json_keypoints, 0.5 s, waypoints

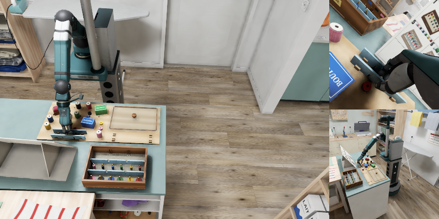R 13 618 45, 0 0 -100, -5 100 0, 14, tips 15 32 125, 22 61 126, 4 60 125. Base. Camera -447 1452 1133, -3 -68 -73, -100 -1 6
{"arm": {"points": [13.0, 618.8, 164.5, 13.5, 601.4, 44.6, 11.9, 634.9, 44.4], "thumb": [14.7, 32.3, 124.6], "index": [21.6, 61.4, 125.7], "middle": [4.1, 60.3, 124.9]}, "base": [0.0, 0.0, 0.000]}

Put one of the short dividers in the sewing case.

{"arm": {"points": [12.8, 618.1, 160.7, 13.8, 602.4, 40.7, 12.1, 634.1, 40.8], "thumb": [14.7, 35.3, 124.6], "index": [21.1, 58.4, 125.7], "middle": [4.1, 58.6, 125.5]}, "base": [0.1, 0.0, 0.000]}
